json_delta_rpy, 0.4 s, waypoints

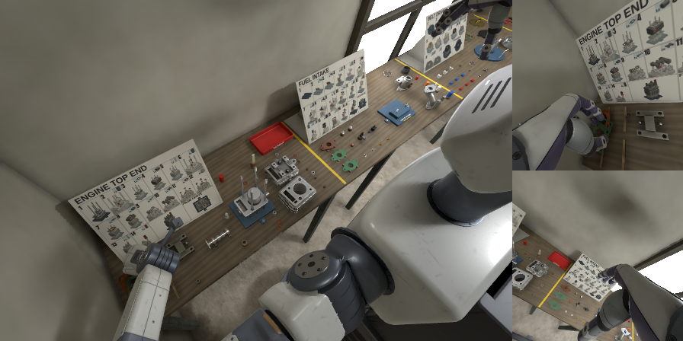R 275 -359 622, 0 0 -100, 100 0 0, 96, tips 15 -12 123, 21 106 124, 4 106 125, -13 107 122, -28 104 102. L 410 497 178, 0 0 -100, -81 -59 0, 26, tips 15 -26 125, 24 -67 125, 7 -67 125, -10 -40 66, -21 -39 60. Base. Camera 87 344 950, 44 -31 -84, -58 -82 0

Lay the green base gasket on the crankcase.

{"right": {"position": {"x": 0.2, "y": 0.1, "z": 0.3}}, "left": {"position": {"x": -20.5, "y": 63.0, "z": -81.7}, "rotation": {"roll": 0.4, "pitch": -0.1, "yaw": 28.6}, "index": {"index_x": 0.0, "index_y": 0.1, "index_z": 0.0}, "middle": {"middle_x": -0.5, "middle_y": -0.3, "middle_z": 0.0}, "ring": {"ring_x": 0.0, "ring_y": -0.1, "ring_z": 0.0}, "little": {"little_x": 0.2, "little_y": 0.1, "little_z": 0.0}}}
